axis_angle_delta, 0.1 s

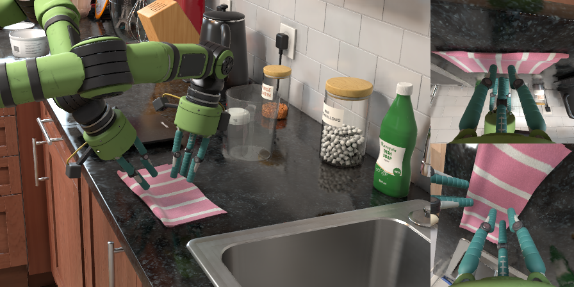R 550 -136 41, -25 -2 -97, 42 90 -12, 24. L 469 -142 45, 56 5 -83, -48 83 -28, 24. Camera 127 -1284 594, 36 85 -37, 92 -38 3

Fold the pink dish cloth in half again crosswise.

right position: 0.0 0.1 -1.1; rotation: -0.16 0.67 0.73 2.1; gripper: 4.9
left position: 0.9 0.1 -1.2; rotation: 0.03 -0.96 0.27 3.7; gripper: 3.6
